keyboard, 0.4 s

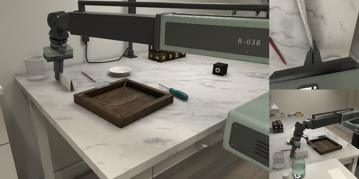R -338 344 997, -19 96 22, -78 -1 -62, 2. Camera 368, 0 38 93, 100 0 0

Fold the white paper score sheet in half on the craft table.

> d8 r8 s1 k9 j10 x2
